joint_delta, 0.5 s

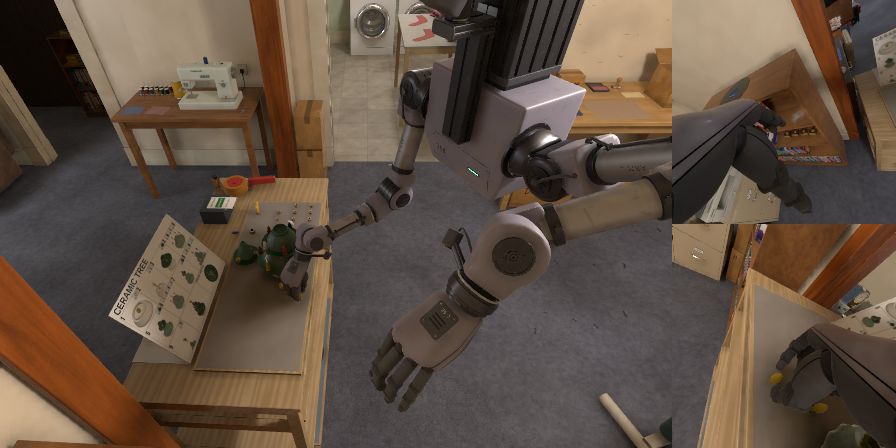R joints 5 0 76 23 -50 -40, 478 -218 905, 0 0 -100, 87 50 0, 13, tips 15 27 124, 22 66 126, 5 44 74, -11 40 66, -27 38 59. L joints -5 128 127 86 -36 55, 488 386 1466, 0 0 -100, -100 0 0, 96, tips 15 12 123, 26 -105 124, 5 -106 125, -16 -106 122, -40 -102 103. Torso joints 802. Base. Camera 695 591 1996, -31 -67 -68, -89 45 -4

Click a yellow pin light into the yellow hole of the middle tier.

R505500480506514492497t501503500i500496500m500500500r500500499l500500500
